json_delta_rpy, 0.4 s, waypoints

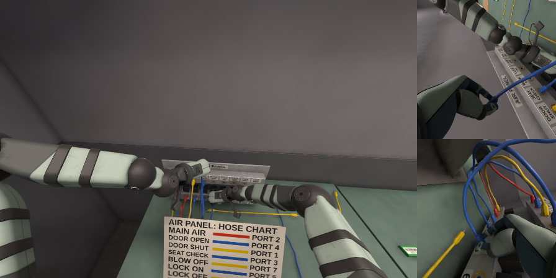R 554 30 891, 30 13 -94, -6 99 12, 3, tips 13 28 104, 13 50 105, 5 38 52, -9 36 47. L 512 81 1194, 75 17 -63, -33 93 -14, 3, tips 14 -28 104, 13 -49 105, 6 -38 53, -8 -36 47. Base. Camera 143 10 1597, 81 9 -58, 11 -99 0

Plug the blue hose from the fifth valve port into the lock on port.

{"right": {"position": {"x": 2.2, "y": 0.1, "z": 2.1}, "rotation": {"roll": 0.4, "pitch": -4.3, "yaw": 0.0}, "grip": 0.00, "thumb": {"thumb_x": 0.3, "thumb_y": 11.0, "thumb_z": -3.7}, "index": {"index_x": 0.8, "index_y": -10.7, "index_z": -3.6}, "middle": {"middle_x": 0.0, "middle_y": 0.1, "middle_z": 0.0}, "ring": {"ring_x": 0.0, "ring_y": 0.1, "ring_z": 0.0}}, "left": {"position": {"x": 0.1, "y": 0.1, "z": 0.0}, "grip": 0.00, "thumb": {"thumb_x": 1.8, "thumb_y": -11.0, "thumb_z": -3.7}, "index": {"index_x": 1.6, "index_y": 10.0, "index_z": -3.1}, "ring": {"ring_x": 0.0, "ring_y": -0.1, "ring_z": 0.0}}, "base": {"forward": 0.0, "left": 0.1, "turn_left": 0.0}}
